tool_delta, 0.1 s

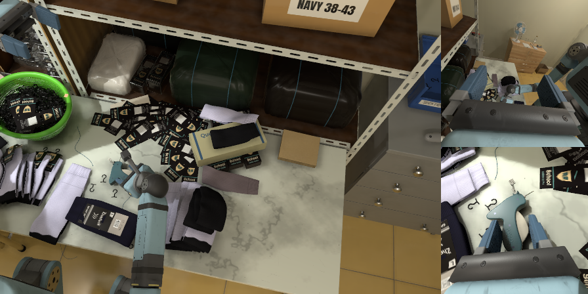R -248 1144 467, -61 65 45, 59 0 81, 51. L -363 633 583, 91 7 -40, -39 -12 -91, 94. Camera 1170, 4 89 45, 100 -4 0

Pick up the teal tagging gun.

R512500490500500500498
